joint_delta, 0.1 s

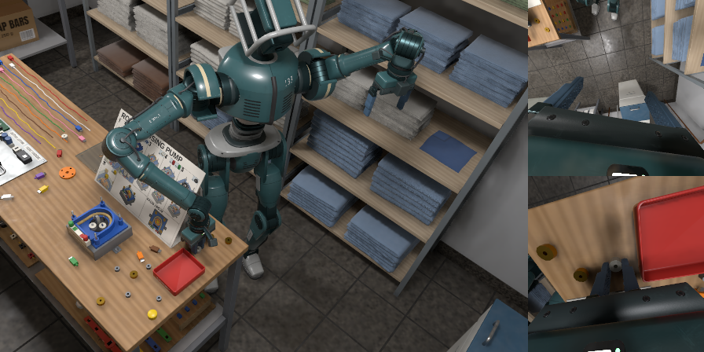R joints 82 66 -117 112 -108 60 26, 363 -318 878, 0 0 -100, 43 -90 0, 21. L joints 141 42 -103 85 128 -115 48, 397 232 1390, 0 0 -100, 0 100 0, 110. Torso joints 498. Base. Camera 1213 -626 2206, -59 36 -72, 40 91 12

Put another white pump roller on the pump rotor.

R510514505508508512499491 L500500500501500500500500 B500500500
